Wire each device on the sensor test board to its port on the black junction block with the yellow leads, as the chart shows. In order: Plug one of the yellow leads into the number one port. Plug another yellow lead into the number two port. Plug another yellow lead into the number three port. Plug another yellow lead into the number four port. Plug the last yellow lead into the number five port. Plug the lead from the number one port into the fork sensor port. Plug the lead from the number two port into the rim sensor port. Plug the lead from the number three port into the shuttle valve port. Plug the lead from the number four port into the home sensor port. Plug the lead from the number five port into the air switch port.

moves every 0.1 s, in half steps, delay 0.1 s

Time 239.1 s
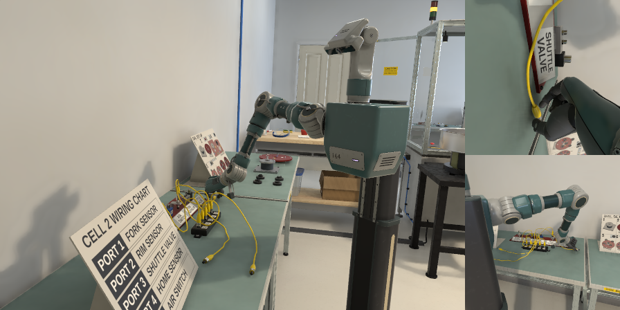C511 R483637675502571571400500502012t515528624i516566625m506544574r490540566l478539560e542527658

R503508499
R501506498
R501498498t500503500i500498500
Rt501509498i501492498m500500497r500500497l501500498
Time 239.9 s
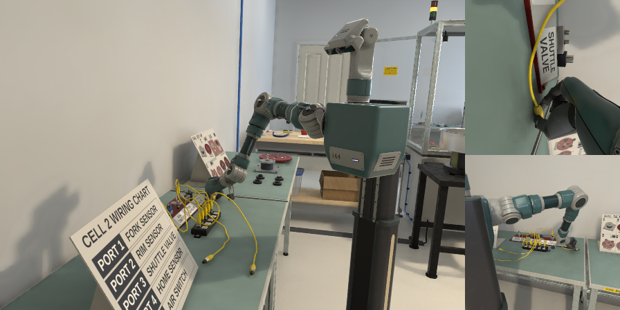C511 R483638675502571571400500502002t516535623i516560624m506544571r490540563l479539557e541528658

Rt501510497i501490497m500500497r500500497
Rt501511497m500500497r500500497l500500498
Ri502488496m500500497l500500498
Rt501513496i502487496m500500497r500501497l500500498
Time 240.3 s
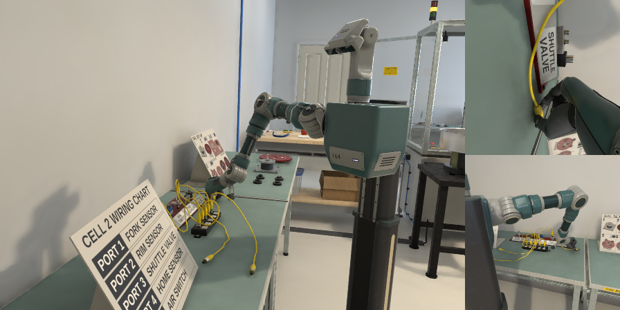C511 R483638675502571571400500502002t516535623i516560624m506544567r490540560l479539554e541528658

Rm500500497l500501498
hold
hold
Rt501514495i502486495m500501499r499501499l500501499
hold
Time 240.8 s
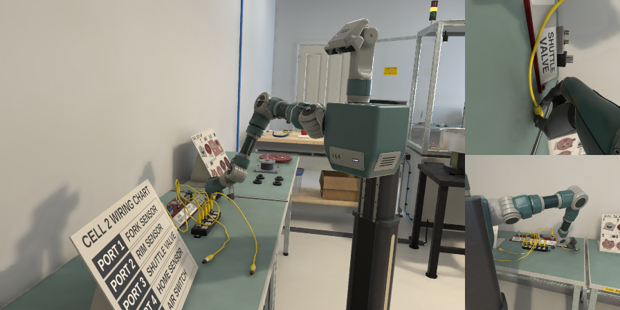C511 R483638675502571571400500502001t515535623i516560624m507544564r491541557l479540552e541528658

hold
R501496498t501514496r500502499l500501500
R501492498
R501486498
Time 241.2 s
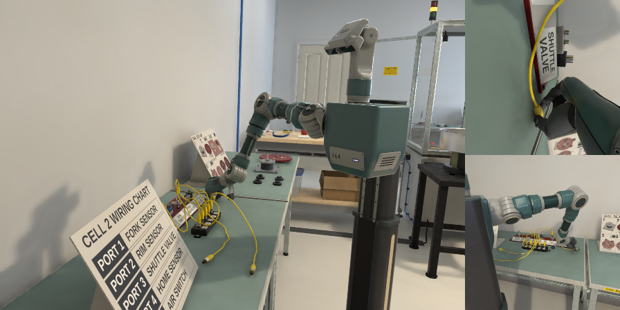C511 R483637675502571571400500502002t515535623i516560624m507545563r490542556l478541551e541528658

R502478494
R501472491
R502468489
R502474489
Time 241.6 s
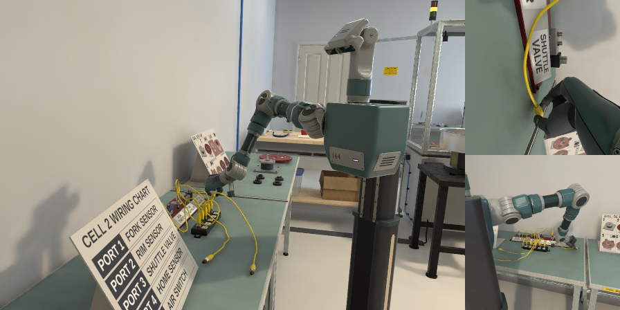C511 R483633674502571571400500502002t515535623i516560624m507545563r490543556l478542551e544525659

R502484494
hold
hold
R494478498493504500500
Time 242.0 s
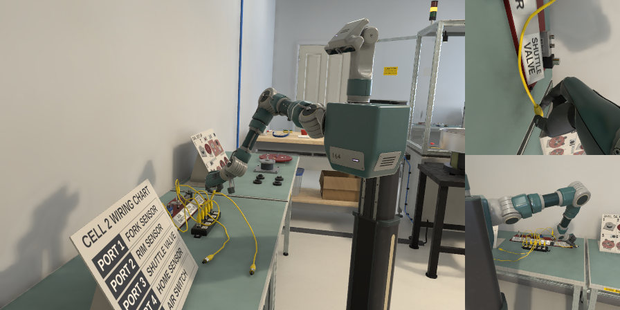C511 R483630673502571571400500502002t515535623i516560624m507545563r490543556l478542551e546523659

R484452499483508501500
R473428502465518504500t502516494i503484494
R466418505446524506500t502514495i502486495
R463428505436528511500t502516494i503484494
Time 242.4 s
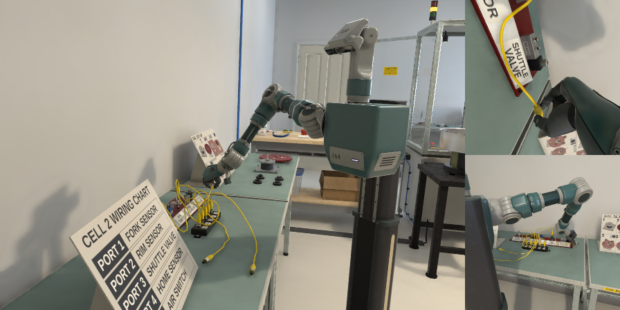C511 R480622673506579561400500509002t515535623i516560624m507545563r490543556l478542551e552518660

R468448506433530516500
R473466504439528518500t502514495i502485495
R480474506445526519500t503517493i503482493e499484494
R485480505449524520500t502514495i502486495m500501499e499492497
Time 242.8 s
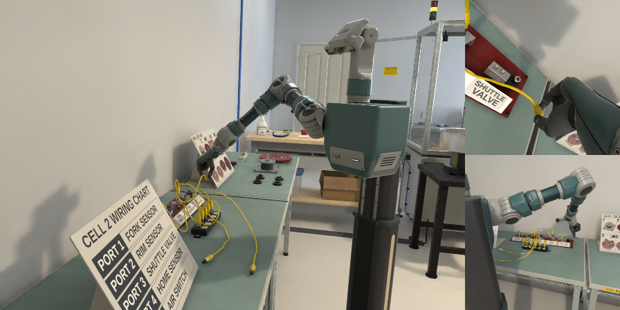C511 R473611673505598518404500529002t515536623i516560624m507545563r490543556l478542551e558509660

R486480508453524522500e515512507
R488484507454524523500e537542521
R491488504453524525500
R490490501452524527500
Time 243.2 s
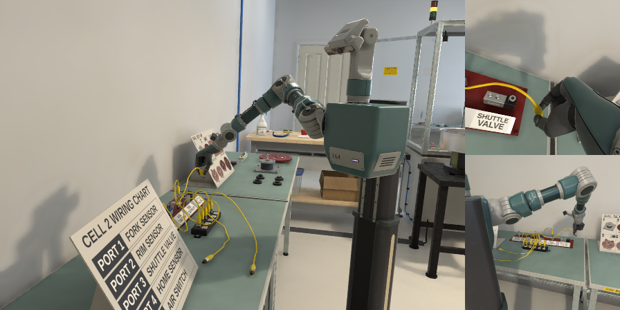C511 R469608674490598483411499545002t515536623i516560624m507546562r490543556l478542551e562511661

R491494499452524531500
R491506499454524532500
R491520499457524534500
R493534496465520530500
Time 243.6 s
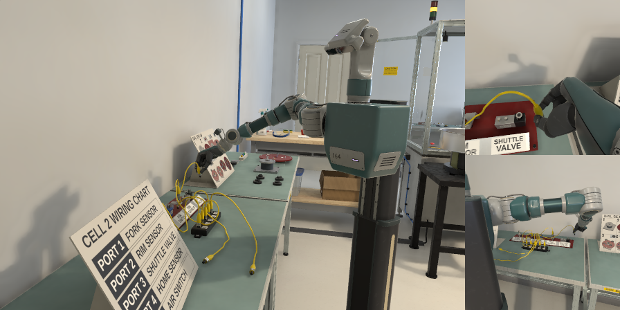C511 R466606674465582455420500561002t515536623i516560624m507546562r490543556l478542551e576531666

R498544496475514520500
R499534494488508511500
hold
R500502496i503485494
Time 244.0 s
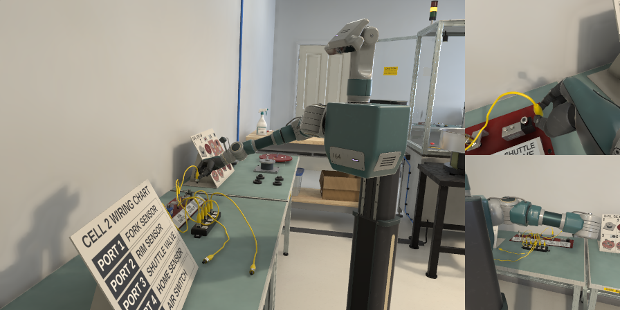C511 R464613673448566445428500569002t515536623i516560624m507546562r490543556l478542551e583553665

Ri503486495
hold
hold
Ri501486495
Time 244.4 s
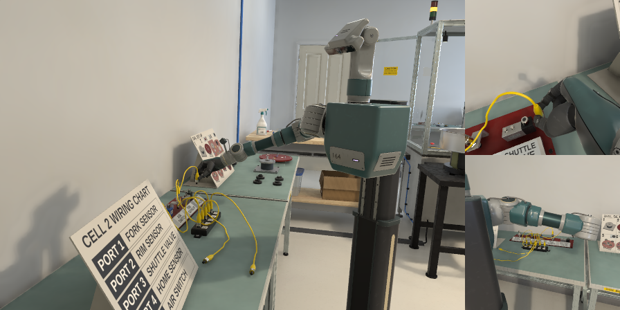C511 R464613673447565446428499569002t515536623i517560625m507546562r490543556l478542551e583553665

hold
R494496491499500497500
R487496483
R478496472500500496500
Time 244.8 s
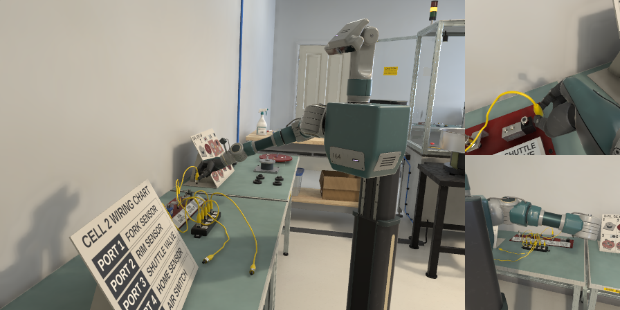C511 R464613673448566446428500569002t515536623i516560625m507546562r490543556l478542551e582552665

R471498463500498493500
R470502462500498493500
R474506469500500496500
R485508479
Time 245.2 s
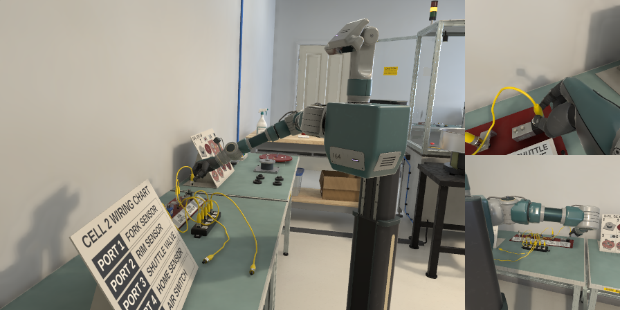C511 R458613667451568445427503568002t515536623i516560625m507546562r490543556l478542551e574545666

R492508486
R498510492
R499510494
R499508497
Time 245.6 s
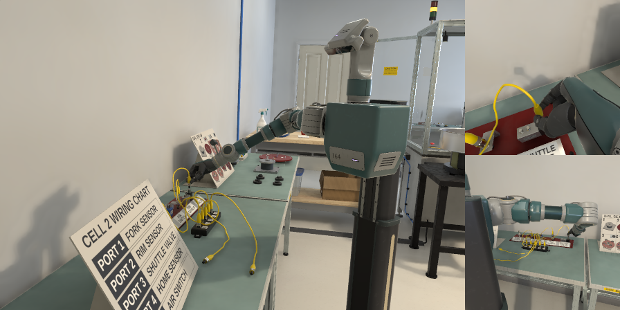C511 R456616664452568445427504569002t515536623i516560625m507546562r490543556l478542551e570543666

R499508497
R502508497
R502506497
Rt502516494i503483493
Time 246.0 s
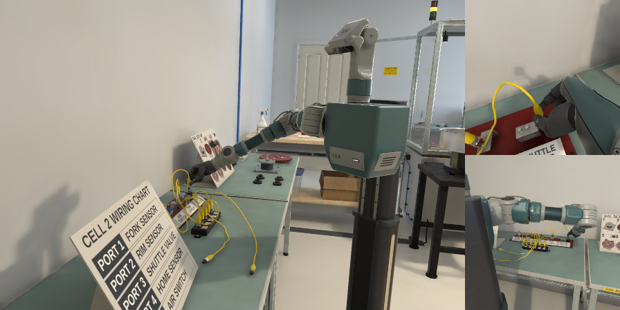C511 R456618664452568445427504569002t516536623i516560625m507546562r490543556l478542551e570545666

R502504497501500498500t502520492i504479491
Rt503524490i505476489
Rt503527488i505473487
Rt504531485i506469484
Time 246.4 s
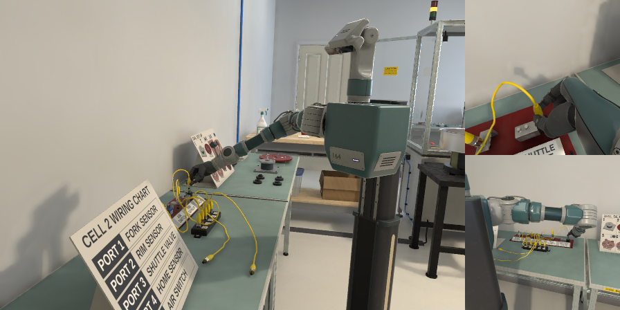C511 R456618664452568445427504569002t516536623i516559624m507546562r490543556l478542551e570545666

Rt504533483i507468482
hold
R502504494
R503508492
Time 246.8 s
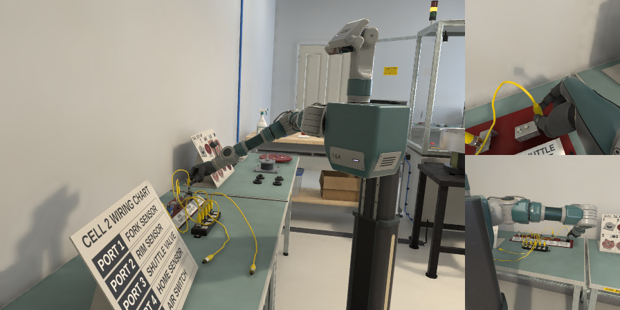C511 R456618664452568445427504569001t516536623i516559624m507546562r490543556l478542551e570545666

R504512493
R504516493
R504518493
R505520492
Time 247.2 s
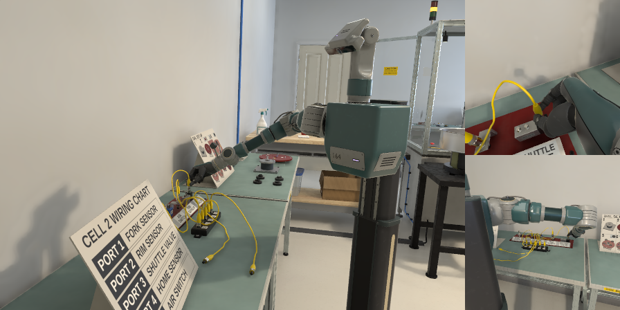C511 R456619664451568446428503569001t517537623i516559624m507546562r490543556l478542551e570547666

R505524492t502532483
R505526492
hold
hold
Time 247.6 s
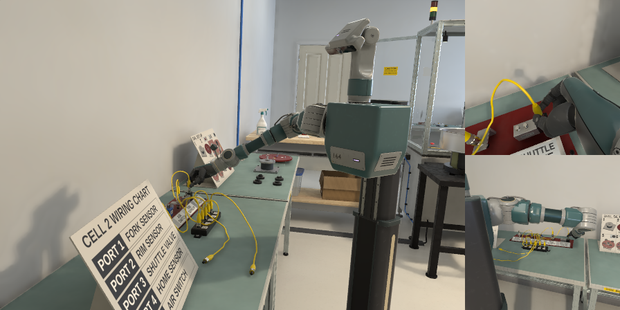C511 R456620664450568446428502569001t518536623i516558624m507546562r490543556l478542551e570549665

R503512492
R503504492
R502500494
hold
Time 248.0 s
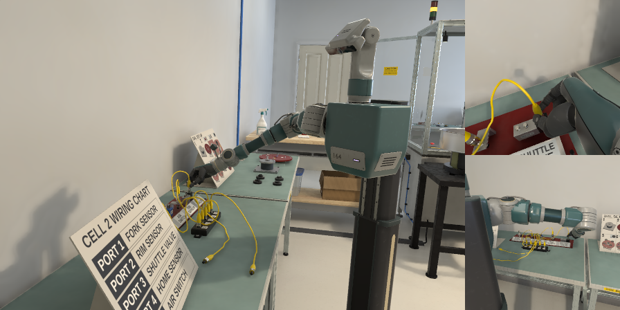C511 R456620664451568446428503569001t517536623i516558624m507546562r490543556l478542551e570548665

Rt503533483i506470484
hold
Rt503530486i506472486
R503502492t501514495i502487495
R503500492t500499500i500499500
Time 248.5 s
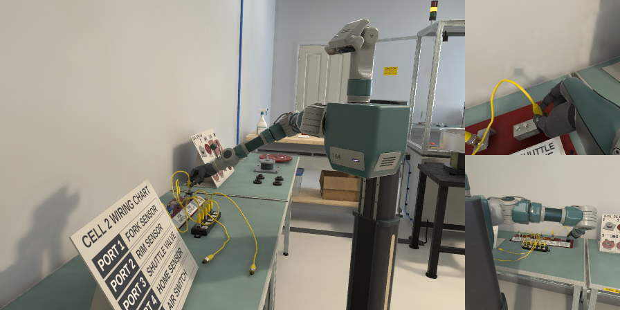C511 R456620664451568446428503569001t517536623i516558624m507546562r490543556l478542551e570547665

Rt500499500i500501500
Rt500498500i500501500
Rt500498500i500501500
Rt500497500i500502500
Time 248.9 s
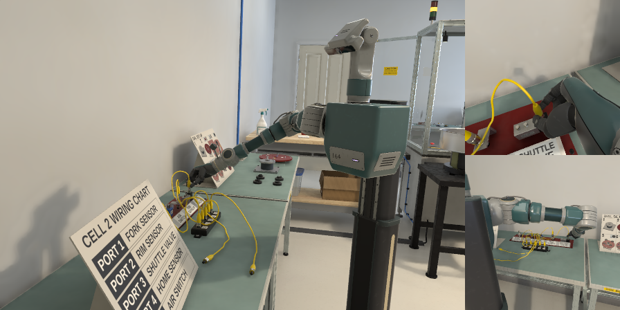C511 R456620664452568445428504569005t517534623i516562624m507546562r490543556l478542551e570547666

R508490503
R516478512
R525458523
R532442532503498499500t499497500i500501500m500499505r500498504l501498502
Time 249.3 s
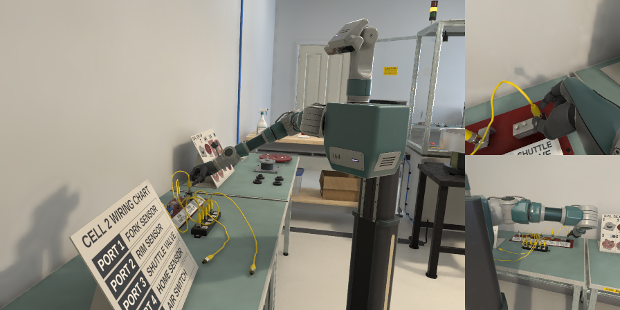C511 R458618665452569445427504569008t517531624i516563624m507546562r490543556l478542551e572546666

R535416534506496499500i500501501m500499506l500499503
R535392531509492496500t498497501i499502501m500499505r500498507l501498506e540442504
R530374517514482492500m500498505r500500504
R521366497521470490500m500499504r500500504l500500503
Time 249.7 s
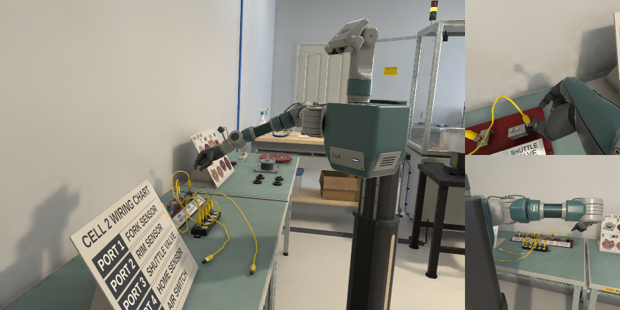C511 R466599673456572447425502566012t516528624i515565625m507544568r490541562l479540556e581536667

R513386473527454487500m500499504r500500502l500500502
R507420448530438486500r500500502l500500502
R504452427531428489500m500500502r500500502
R503472414531424492500m499501502
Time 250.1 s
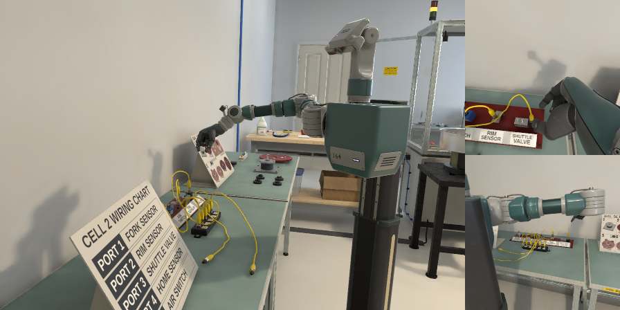C511 R469580668478584451409500541012t515528625i515566625m507543572r490541564l478540558e583527666

R504482393532424494500r500499501
R508488375532426499500
R514492362530430505500m500500501
R518496357526434507500
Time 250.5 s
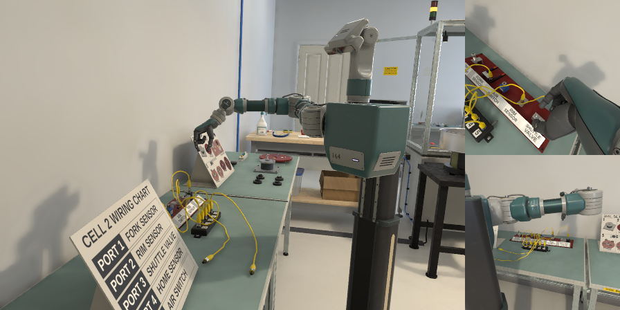C511 R472576648504595468401500487012t515528625i515566625m506543573r490540566l478539559e576528666

R518498357524438511500
R518502357523440512500
R520502356522440514500
R520500356518440516500
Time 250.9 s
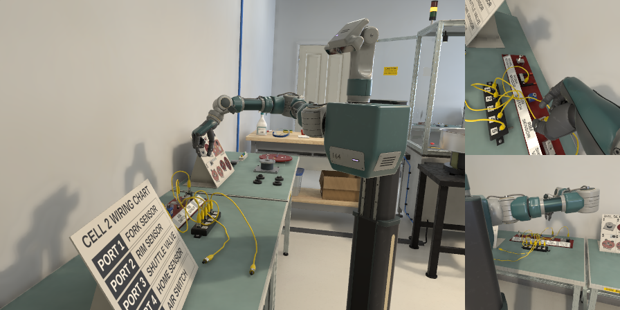C511 R476575616506600493420500440012t515528625i515566625m506543574r490540566l478539559e569527666

R522500358516440520500
R524500359515440521500
R524500359512440522500
R523500360508440524500
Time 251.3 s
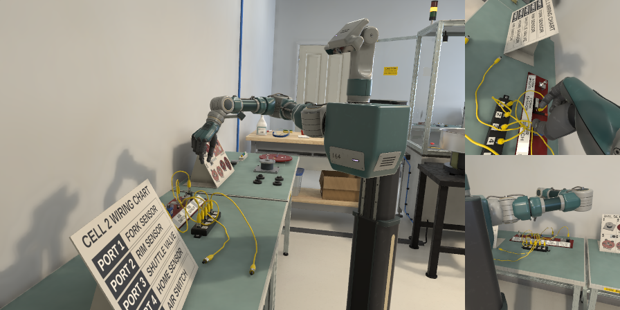C511 R479576590494600504449500414012t515528625i515566625m506543574r490540566l478539559e555529663

R523502363506440525500
R525502364504442527500
R524510366502440527500
R524522369497438527500
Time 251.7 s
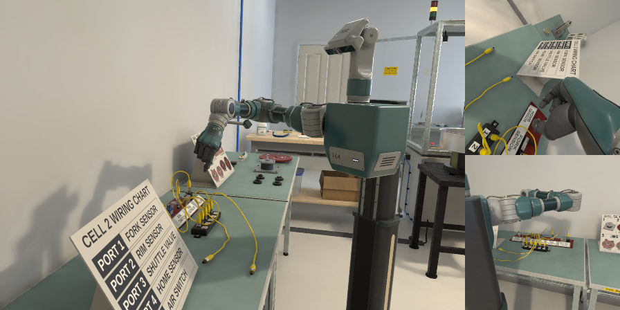C511 R483576558471596502496501400012t515528625i515566625m506543574r490540566l479539559e535533655

R522550384494436527500
R520580401492436528500
R515604424488440526500
R510620443486446522500e470536465
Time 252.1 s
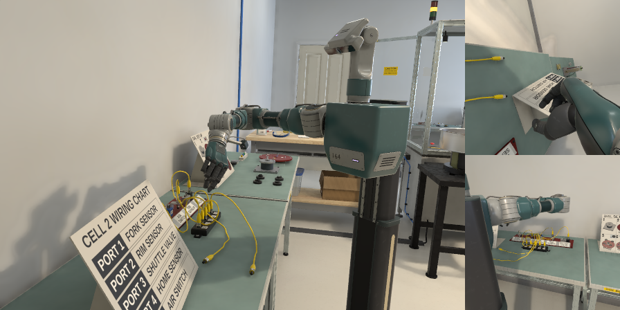C511 R487588533457588481542501409012t515528625i515566625m506543574r490540566l479539559e519540643

R507628455485450519500
R507628459484450518500
R506622468485452516500
R502606478483454515500
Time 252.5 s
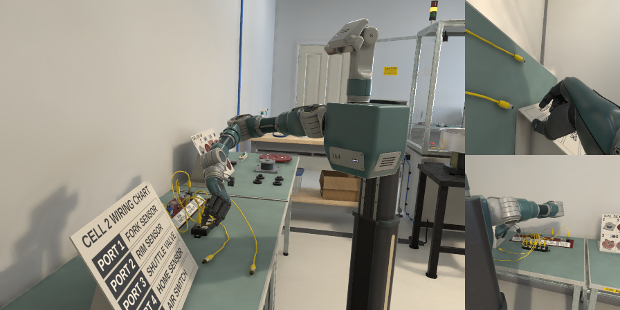C511 R489614522458579456572499431012t515528625i515566625m506543574r490540566l479539559e513550634

R502584489485460512500
R501562498487470509500
R502536501491482506500
R503514499497492505500
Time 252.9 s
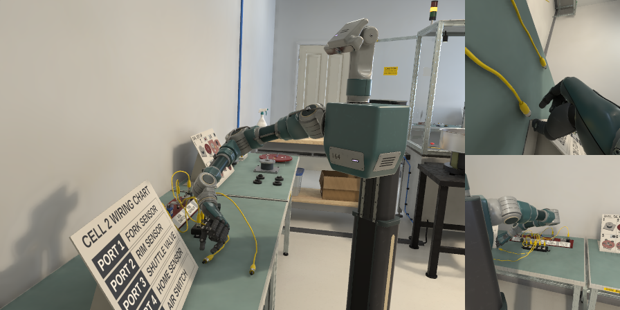C511 R489631520467571438587499452012t515528625i515566625m506543574r490540566l479539559e512563628

hold
R503498499
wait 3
R502500501
hold
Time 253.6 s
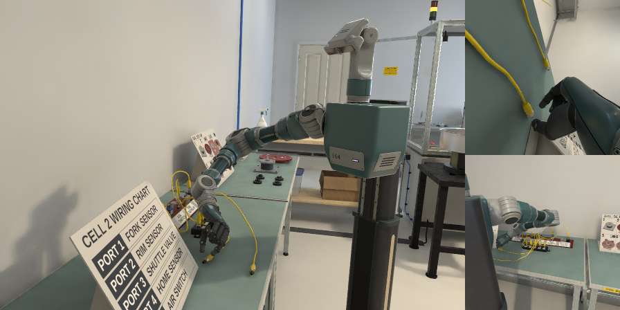C511 R489632520467571437588500453012t515528625i515566625m506543574r490540566l479539559e512565628

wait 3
R503502499
R504504500500498500500
R504508500
R504510500500498500500
R503512499
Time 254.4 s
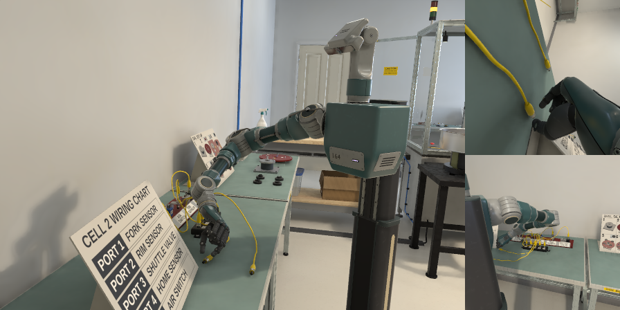C511 R489633520468571437589500454012t515528625i515566625m506543574r490540566l479539559e512565628

R503510499
R503510499e496500495
R503510499
R503510499
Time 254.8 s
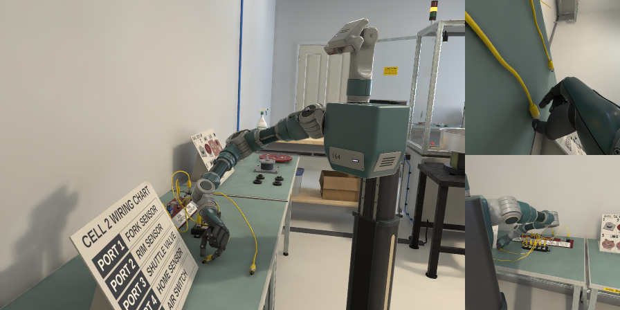C511 R489635520468571437589500455012t515528625i515566625m506543574r490540566l479539559e512566627

R503512499
R503510499
R503508499
R503498499
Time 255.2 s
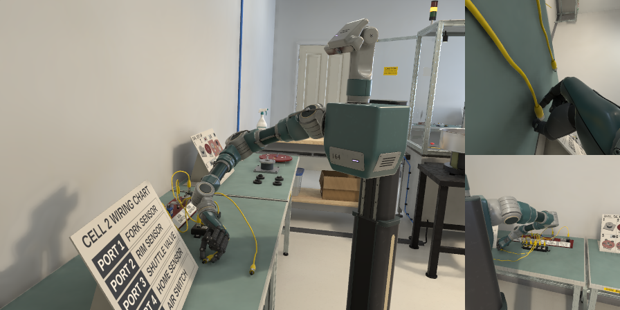C511 R489637520468570437589500455012t514528624i515566625m506543574r490540566l479539559e512567626

Ri500501500
Rt501500500
hold
hold
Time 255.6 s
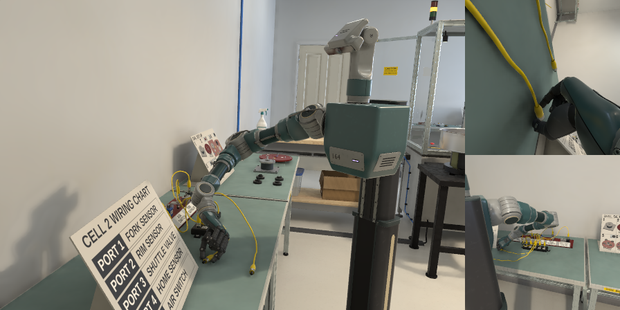C511 R489637520468571437589500455012t514528624i515567625m506543574r490540566l479539559e512567626

hold
Rt501505500i500496500
Ri501495500
Rt501505500
R504498498t500505500i500495500
Rt500505500i500495500
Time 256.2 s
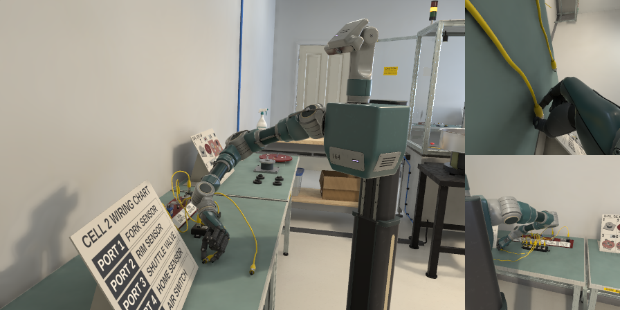C511 R489637520468571437589500455006t515532625i516563626m506543574r490540566l479539559e512567626

Rt500505500i500494500
Rt501505498i501495498
Rt502519492i503481492m500500498r500500498l500500499
Rt504532484i506469483m500500497r500500497l501500497
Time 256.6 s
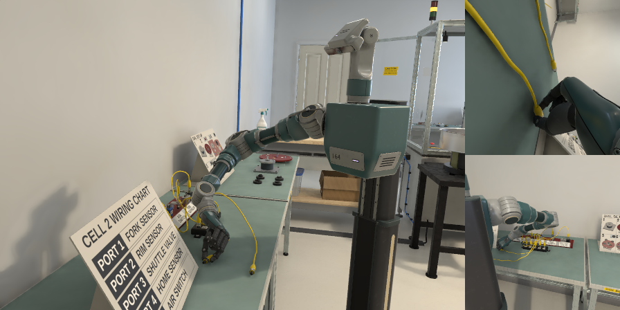C511 R489637520468571437589500455002t515534625i516560626m506543574r490540566l478539559e512567626

Rt505537481i507465480
Rm500500497r500500497
Ri507465480m500500497r500500497l500500498
Rm500500497l500500498
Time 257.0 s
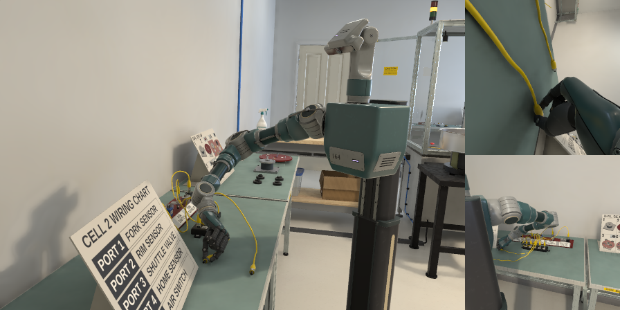C511 R489637520468571437589500455000t515536624i516559625m506544571r490540562l479540556e512567626

Rm500500497r500500497l500500498
Rm500500497l500501498
Rm500500497r500501497l500501498
hold
Rm500500497l500501498
R503498499r499501499
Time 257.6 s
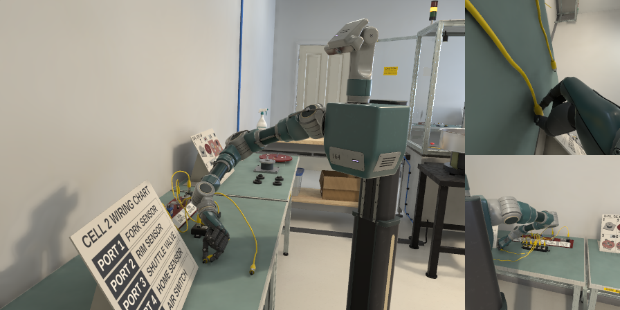C511 R489637520468571437589500455000t515536624i516559625m506544566r490541558l479541553e512567626

R503494499
R503488502m500501499r500501499
R505478503
R506472506
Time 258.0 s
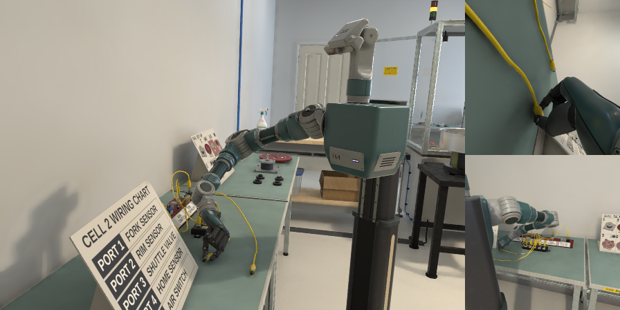C511 R489636520468571437589500455000t515536624i516559625m506544563r490542557l478541551e512566627

R506468506r499501499
R506472506
R505482503
hold
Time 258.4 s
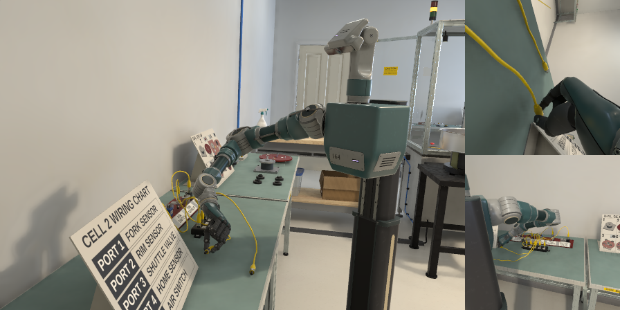C511 R490630521468571437589500455001t515536624i516559625m506545563r490542556l478541551e513563629

hold
hold
hold
R500482500506510499500
R497462505510522495500
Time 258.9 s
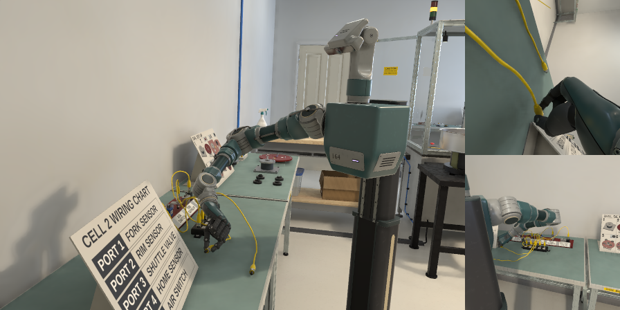C511 R490630522468571437589500454001t515536624i516559625m506545563r489542556l478541551e513563630

R497438512515534488500
R498424522520544484500e502430530
R505410534521552482500
R513404544518556479500
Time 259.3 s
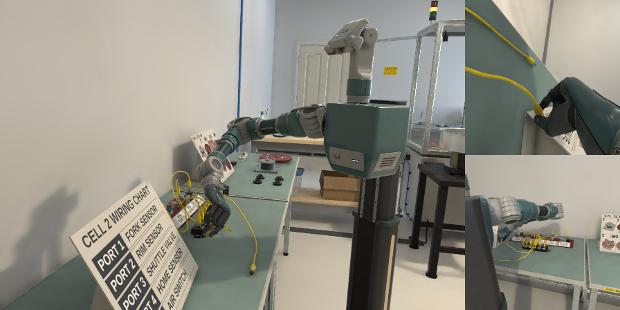C511 R488617526459580456573500432001t515536624i516559625m506545563r489542556l478541551e513553634

R521400553518558476500
R521394561515560472500
R522392566513562468500
R523390569510562466500
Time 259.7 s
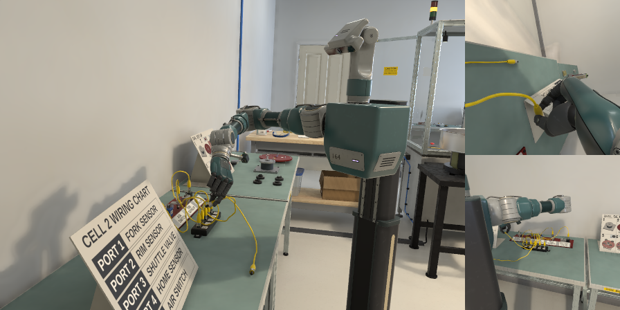C511 R491595539462591484539500408001t515536624i516559625m506545563r489542556l478541551e520541644

R521390571507562467500
R520390569505564465500
R520392569501564465500
R517394570495564466500
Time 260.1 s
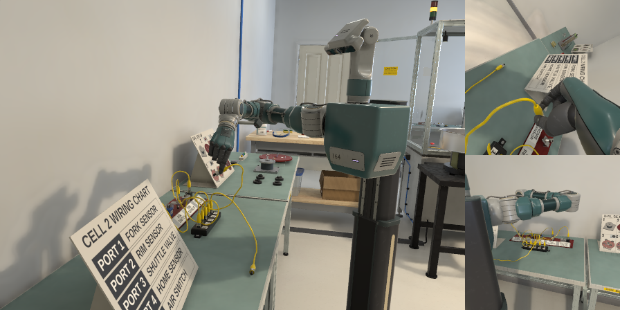C511 R495576553478598500499500400001t515536624i516559625m506545563r489542556l478541551e532534653

R509408565491564466500e549498527
R488434552487564465500
R461472535483564468500
R432516514482564469500t507536481r500501500
